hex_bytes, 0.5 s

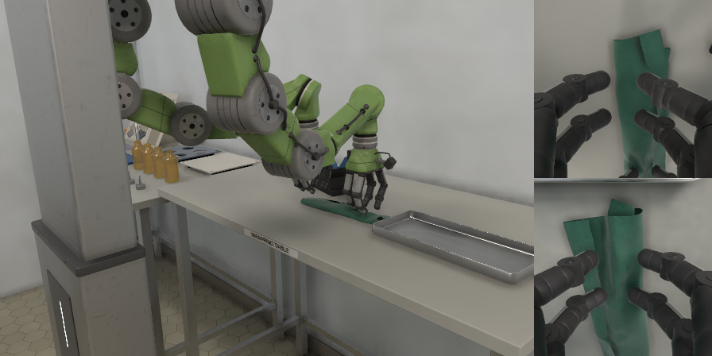R 227 403 1152, 0 100 0, -79 0 -62, 30, tips 19 -27 147, 18 20 147, -18 11 147, -18 -23 147. L 107 377 1256, 7 100 5, 79 -9 60, 21, tips 18 18 147, 18 -18 147, -18 -18 147, -18 18 146. Base. Camera 1321, -1 27 96, 100 4 0

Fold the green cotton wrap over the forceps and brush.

7F87916E2800800800C8E8008708048008558088008A680D80080180B800800800800800800D5F800800800800800800800800800800800800800800800
